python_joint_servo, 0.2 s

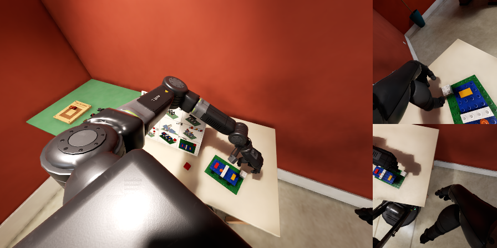R joints 68 79 -64 111 -79 86 -143, 333 -330 323, -57 29 -77, 81 8 -58, 96, tips 15 -12 123, 21 106 124, 4 106 125, -13 107 122, -28 104 102. L joints 74 23 -106 94 79 -31 -10, 388 -46 118, -1 -2 -100, -14 99 -2, 30, tips 15 -16 125, 15 -78 125, 6 -43 74, -10 -40 66, -22 -39 60. Torso joints 397. Base. Head 40 52. Camera 49 45 722, 47 40 -79, 64 -77 0
right.servo_j([1.192, 1.386, -1.109, 1.931, -1.378, 1.502, -2.494])
right.gripper.move(0.096)
right.move_thumb(0.015, -0.012, 0.123)
right.move_index(0.021, 0.106, 0.124)
right.move_middle(0.004, 0.106, 0.125)
right.move_ring(-0.013, 0.107, 0.122)
right.move_little(-0.028, 0.104, 0.102)
left.servo_j([1.283, 0.402, -1.858, 1.642, 1.380, -0.544, -0.171])
left.gripper.move(0.030)
left.move_thumb(0.015, -0.016, 0.125)
left.move_index(0.015, -0.078, 0.125)
left.move_middle(0.006, -0.043, 0.074)
left.move_ring(-0.010, -0.040, 0.066)
left.move_little(-0.022, -0.039, 0.060)
torso.move(0.397)
base.move(0.000, 0.000, 0.000)
head.move(0.697, 0.908)

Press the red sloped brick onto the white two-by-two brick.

left.servo_j([1.249, 0.491, -1.841, 1.779, 1.073, -0.573, 0.200])
left.move_index(0.015, -0.079, 0.125)
left.move_little(-0.021, -0.040, 0.059)
